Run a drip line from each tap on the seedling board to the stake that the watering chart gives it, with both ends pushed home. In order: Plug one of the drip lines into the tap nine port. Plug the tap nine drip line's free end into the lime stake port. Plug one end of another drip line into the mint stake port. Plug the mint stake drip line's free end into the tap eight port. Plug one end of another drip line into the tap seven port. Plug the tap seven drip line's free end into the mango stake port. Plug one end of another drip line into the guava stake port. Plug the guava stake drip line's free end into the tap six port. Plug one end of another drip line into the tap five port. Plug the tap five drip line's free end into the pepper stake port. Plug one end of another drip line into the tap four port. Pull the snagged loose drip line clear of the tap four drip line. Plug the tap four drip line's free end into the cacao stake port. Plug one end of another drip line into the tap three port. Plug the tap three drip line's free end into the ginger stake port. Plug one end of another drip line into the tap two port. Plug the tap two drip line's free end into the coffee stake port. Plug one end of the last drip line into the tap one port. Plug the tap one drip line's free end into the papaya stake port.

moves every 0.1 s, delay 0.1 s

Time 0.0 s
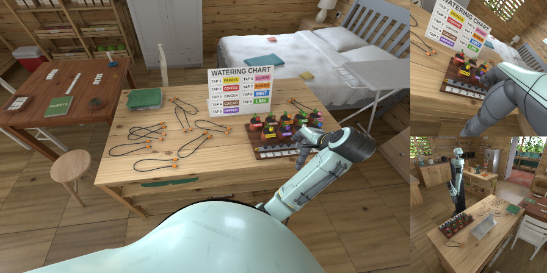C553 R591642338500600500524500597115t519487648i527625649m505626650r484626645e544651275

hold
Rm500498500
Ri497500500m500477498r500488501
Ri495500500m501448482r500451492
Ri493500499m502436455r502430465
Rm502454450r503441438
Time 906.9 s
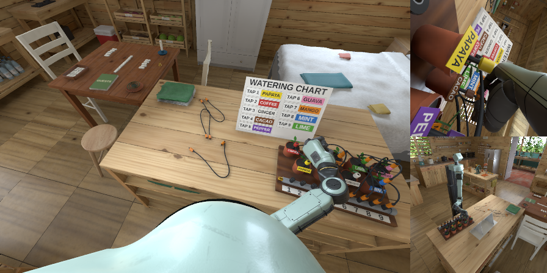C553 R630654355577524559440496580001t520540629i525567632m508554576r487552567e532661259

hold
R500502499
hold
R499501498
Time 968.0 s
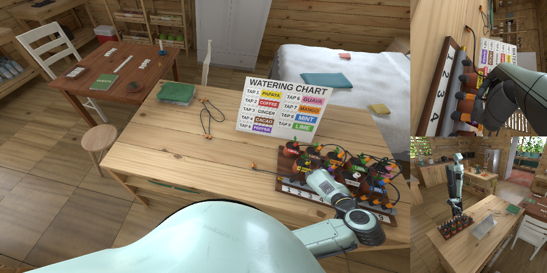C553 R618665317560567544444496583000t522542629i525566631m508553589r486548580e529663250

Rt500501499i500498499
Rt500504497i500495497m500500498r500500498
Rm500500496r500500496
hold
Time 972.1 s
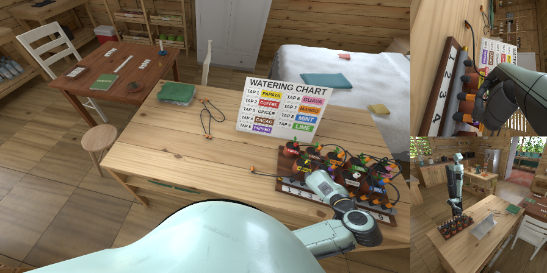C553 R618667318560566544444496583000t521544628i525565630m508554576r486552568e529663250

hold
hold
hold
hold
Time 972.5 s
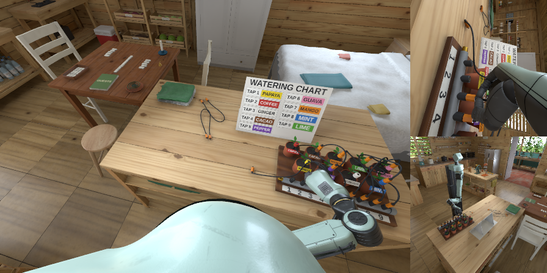C553 R618667318560566544444496583000t521544628i525565630m508554576r486552568e529663250

hold
R501509500t501506497i501493497m500500501
R502506500t501499499i500502499m500501504r500498505
R501503500t501492501i499511500m500497508r500499506
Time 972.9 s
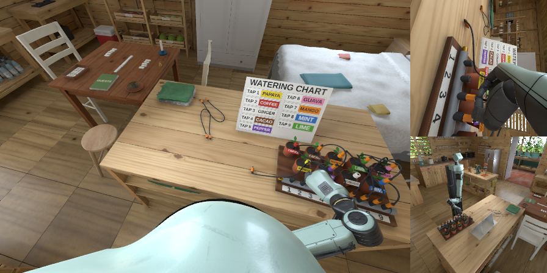C553 R618667318560567544444496583000t521544628i525565631m508554576r486552568e529663250

R501500500t500489501i498514501m500498511r500497509
R500498501t500490501i498514501r500498509
Rt500495500i499506500m500501505r500499508
R499498500t500499500i500501500r500500506
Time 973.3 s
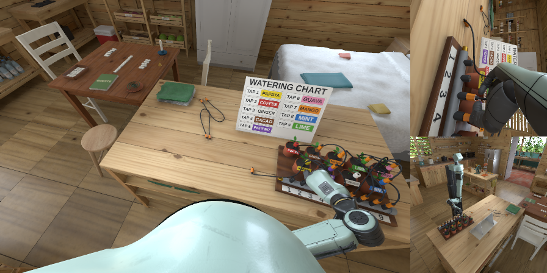C553 R618667317560567544444496583012t522534629i523578631m508552587r486548578e528663249

R498498498
R496497497m500500501
R494495496r500501500
R491494494r500501499
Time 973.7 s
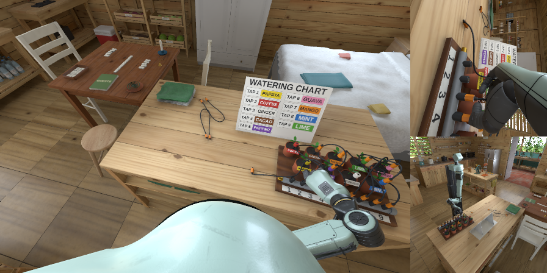C553 R617666317560567544444496583014t522533629i523580631m508553589r486548583e528663249

R489493493r500500497
R488492492
R488492492
R490494493r500500499
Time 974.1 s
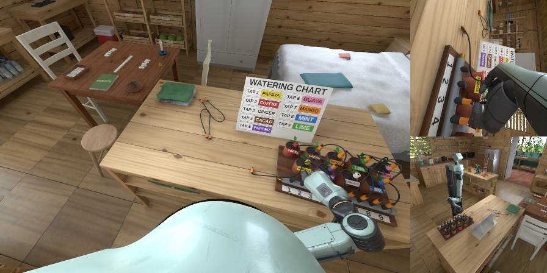C553 R612662314560567544444496583014t522533629i523580631m508553590r486548581e525664248

R492495494
R494497496
R496498498
hold
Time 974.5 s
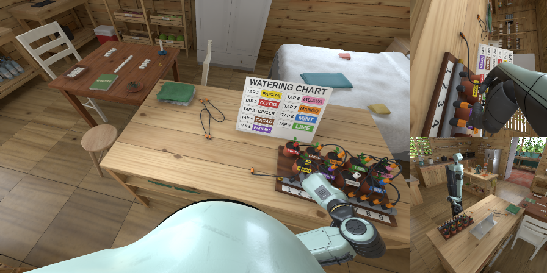C553 R608660311560567544444496583014t522533629i523580631m508553590r486548580e523665247

hold
hold
R500496500500502501500t500501499i500499499
R499491501500505502500t501504499i501496499m500500498r500500498
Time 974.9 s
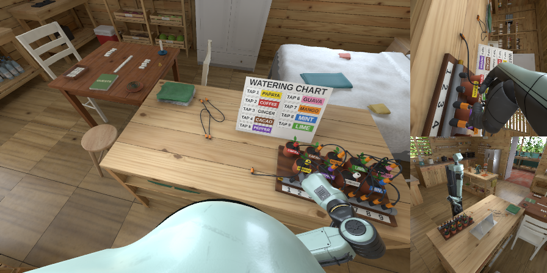C553 R608660311560567543444496583013t522533629i523580631m508553590r486548580e522665247

R499486501500507503500t500501500i500499500m499500500r500500499
R498483502500510504500t500503499i500497499m500500499r500500499
R497478504500513505500t500499501i500501501m500500501r500500501
R497475506500515506500
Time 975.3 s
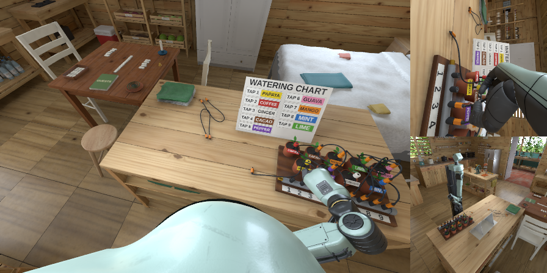C553 R607653311561571535456493590009t522536628i523577630m508552589r486548579e523665248

R496476509501515507500
R494479511503514508500
R491481514504514509500
R488483516504514510500
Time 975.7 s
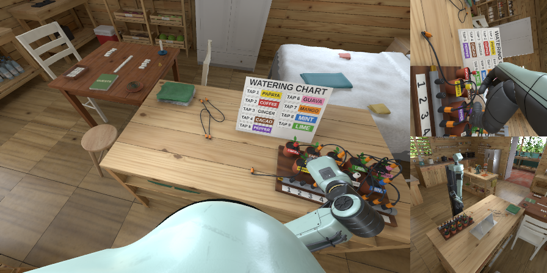C553 R605643315559577523479487597011t522535629i524578631m508553589r486548580e526664251

R486485518504513510500
R486487519505512510500
R487489518506512510500
R486491517506512510500
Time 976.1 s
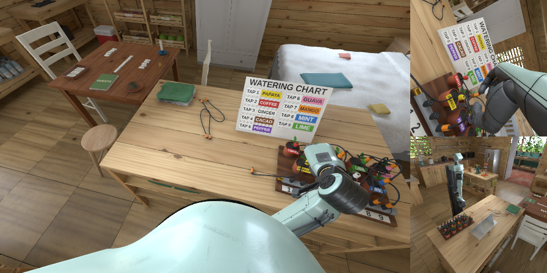C553 R599637323551585517501479598011t522535629i524578631m508553589r486548580e528662257

R486494516506512510500
R486498515506512510500
R486501513505512510500
R485504512505512511500
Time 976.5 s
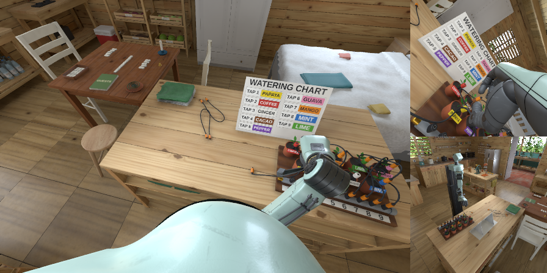C553 R593635329540590516524472593011t522535629i524578631m508553589r486548580e527662261

R484506511505512511500
R484507510505511511500
R483508509504511511500
R483509509504512511500
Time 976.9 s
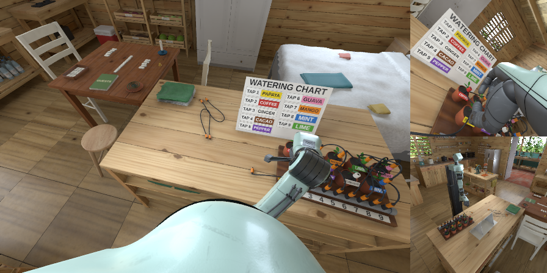C553 R586638334527595517545472585011t522535629i524578631m508553589r486548580e523663263

R483509509504513511500
R482509509504513511500
R482510508505512510500
R483511507505513509500
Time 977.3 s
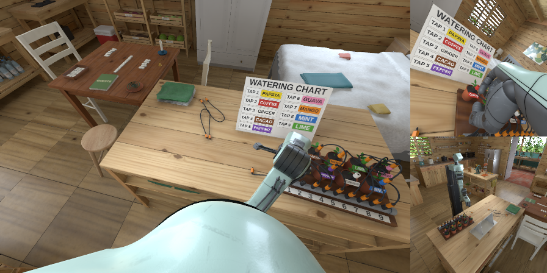C553 R577643338514597519565476572011t522535629i524578631m508553589r486548580e519664263

R484510507504513510500
R484511507504513510500
R485513506503514509500
R485515505503514508500
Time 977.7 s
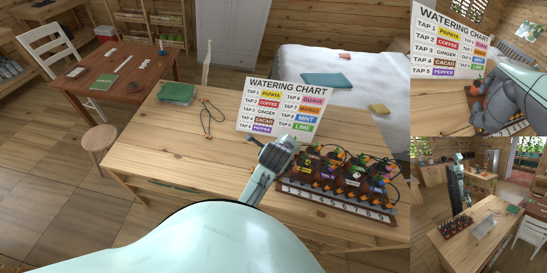C553 R570648341504597524582483555011t522535629i524578631m508553589r486548580e513665262

R486517502503515508500
R488519500502515507500
R489520499502515506500
R489521499502515506500
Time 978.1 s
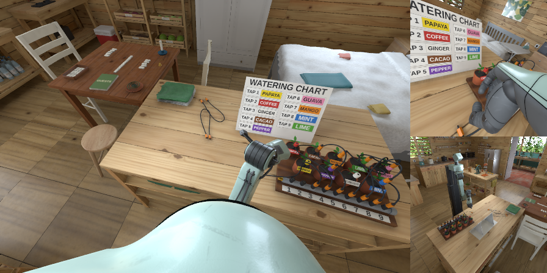C553 R564656342499596528594491534011t522535629i524578631m508553589r486548580e509666259

R488521499502516506500
R488522498502516505500
R490523497502516503500
R492523496501517502500
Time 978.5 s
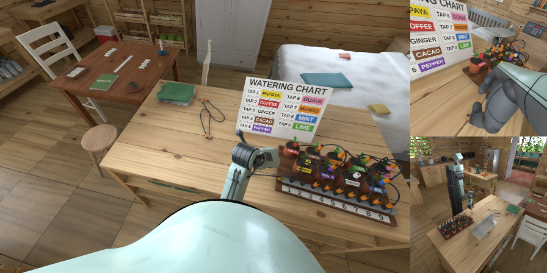C553 R559666341499595532600498510011t522535629i524578631m508553589r486548580e505667254

R494523496501517501500
R496523496501516501500
R498521496501514500500
R499517497501512499500
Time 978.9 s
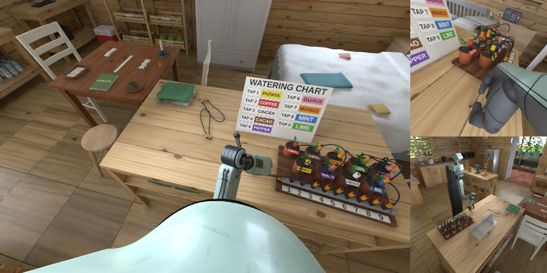C553 R556676339506594533599499484011t522535629i524578631m508553589r486548580e502667250

R499513497501509499500
R499509498500506499500
R499505499
hold
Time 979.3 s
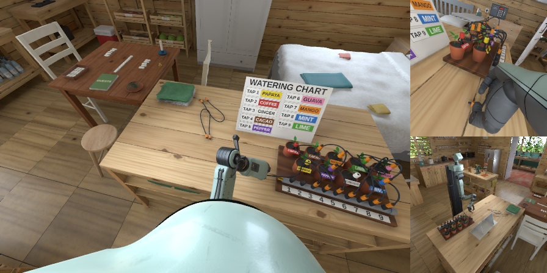C553 R556681338512594533596498472011t522535629i524578631m508553589r486548580e501667249

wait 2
R500501500
R501502500500501501500
R501504500
R501505500
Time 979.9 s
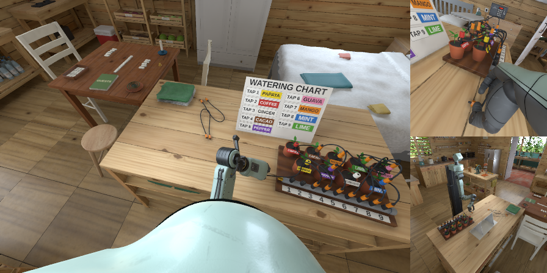C553 R556682338511594533596498472011t522535629i524578631m508553589r486548580e502667249

R501507499
R501508499
R500509500
R500509500
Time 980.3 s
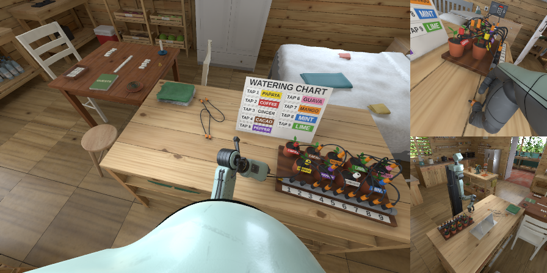C553 R557685337511594533596499471011t522535629i524578631m508553589r486548580e501667248

R500508500
R500506500
R500504500
R500503500
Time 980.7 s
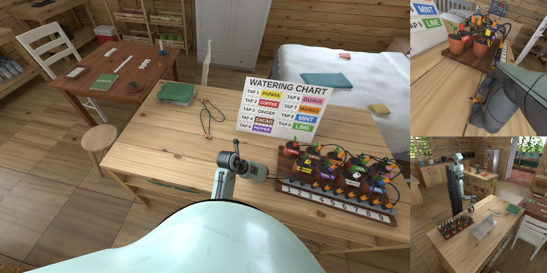C553 R557688337511594532596499471011t522535629i524578631m508553589r486548580e501667247

hold
hold
hold
R499501500500502500500
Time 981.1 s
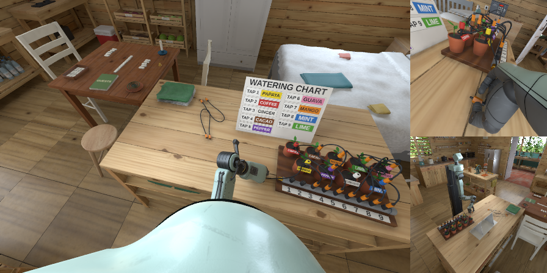C553 R557689337511594533596499471011t522535629i524578631m508553589r486548580e501667246

R497502500500504500500
R497502500500505500500
R498502500500505500500
R498502500500504500500
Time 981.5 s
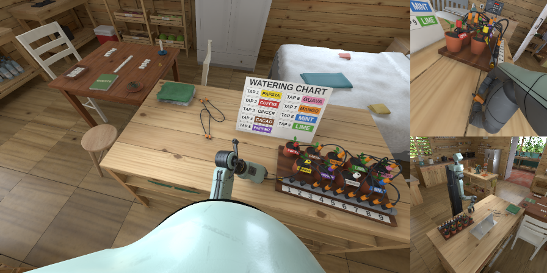C553 R556690337513594532594499466011t522535629i524578631m508553589r486548580e501667247

R498503499500503500500
R499503499
R500503500
R500502500t499499500
hold
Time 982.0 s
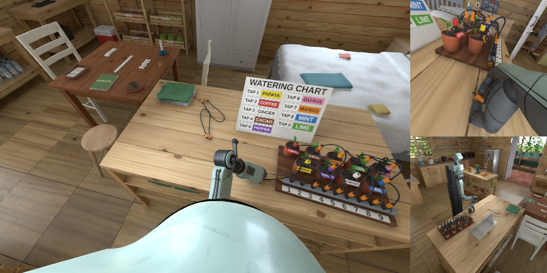C553 R555690337514594532593499462011t523535628i524578631m508553589r486548580e501667249

R500501500i499500499
Rt499499501
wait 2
Rt499502501i500497501
Rt499504500i500496500
Ri501495500
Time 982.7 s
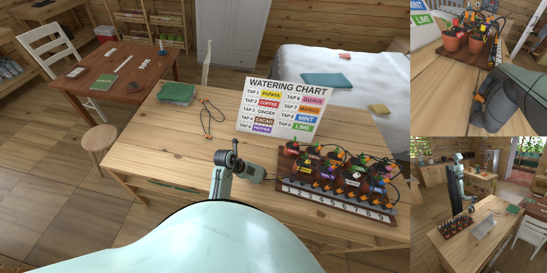C553 R555690337514594532593499462010t523536629i523577631m508553589r486548580e501667249

Rt500503500i501495500
Ri501495500
Rt500502500i500495500
Rt500499500i500498499
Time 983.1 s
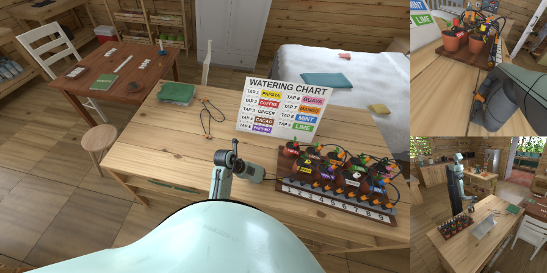C553 R555690337514594532593499462004t522539629i524571631m508553589r486548580e501667249

Rt500503499i500496498m500500498r500500498
Rt500505498i501494497m500500496r500500496
Rt500506498
R501501500m500500496r500500496
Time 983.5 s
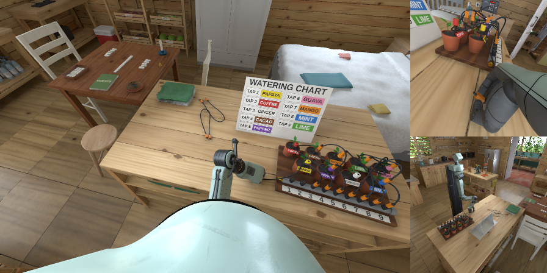C553 R555690337514594532593499462002t523539628i525568630m508553587r486548577e501667249

Ri501495498m500500496r500500497
Rm500500496r500500497
Rm500500496r500501497
Rt501506498m500500496r500501497
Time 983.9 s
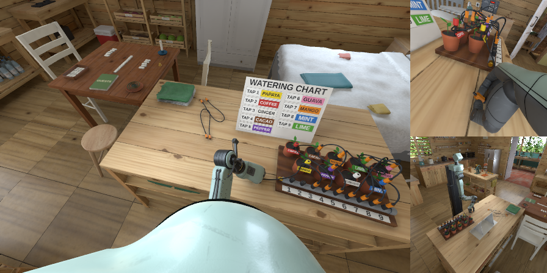C553 R555690337514594532593499462001t522540628i525568630m508553582r486549573e501667249

hold
Rm500500497r500501497
R500500500t500509497i501492497m500501497
R500498500t501510496i502491496r500501498
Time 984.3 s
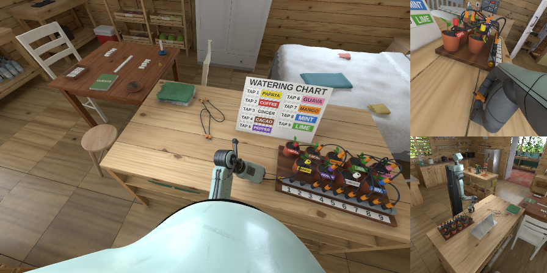C553 R555690337514594532593499462001t523540628i525568630m508553578r486550569e501667249

R500495500t501509497i502492497r500502499
R500492500t501506498i501495498
R500490500t501505498r500501499
R500488500
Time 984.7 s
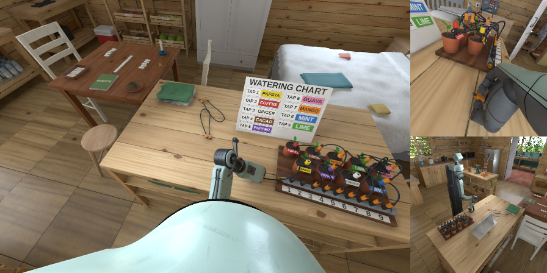C553 R555688337514594531593499462001t522540629i525568631m508554576r486552568e501667249

R500490500
hold
hold
hold
R501495501500498501500
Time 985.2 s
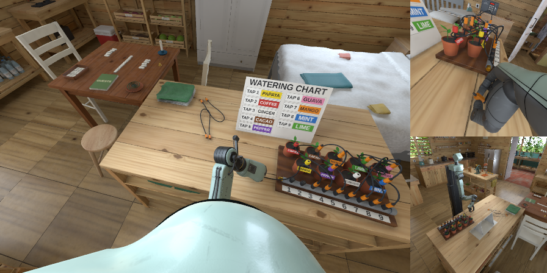C553 R555685337514594532593499462002t522540629i525568631m508554576r486552567e501667250

R503490501500495501500
R505485501500492501500
R506481501501490502500
R507475502501487502500
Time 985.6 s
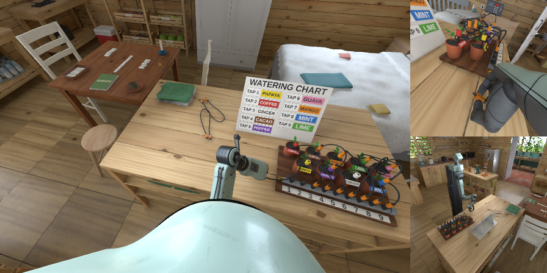C553 R556681337511594532595500469002t522540629i525568631m508554576r486552567e502667251

R509471502501484500500
R509470502501483499500t501506498
R508471502501484498500
R509472502501484497500t501507497i501494497
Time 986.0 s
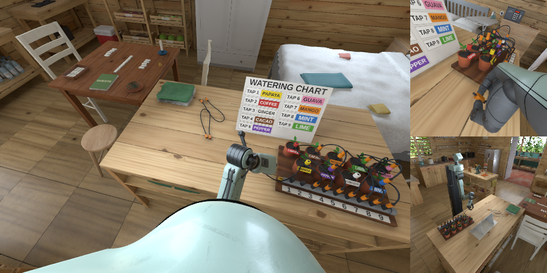C553 R560669339502594535600501492002t522540629i525568631m508554576r486552567e504667253

R510473503500484496500t501509497i501493497
R511475503500484495500t501510496i501492496
R513476502500485493500i501491496
R514477501499486492500t502511495i502490495
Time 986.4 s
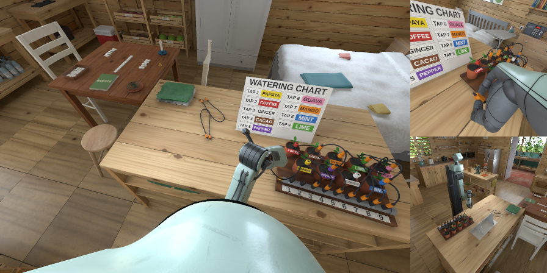C553 R564657340498594535598496517001t522540629i525568631m508554576r486552567e507666257

R514477502499486492500
R513477503499486492500
R512478503499486491500
R512478503499486490500
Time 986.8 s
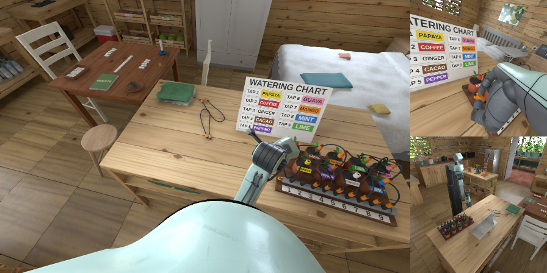C553 R570646341502594533591484538001t522541629i525568631m508554576r486552567e512665261

R512478504499487490500
R512479503498488490500
R512481502498488489500
R512482502498488489500
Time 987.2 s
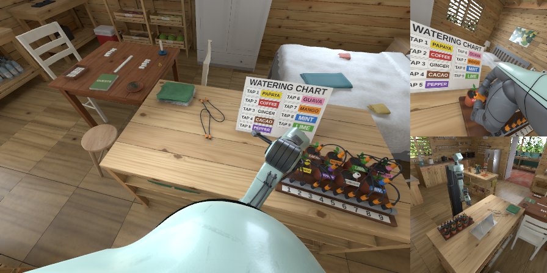C553 R576636343510594532578473556001t522541629i525567631m508554576r486552567e518663266

R512481501498488488500
R513482500498488488500
R514483500498489488500
R515485499497490488500
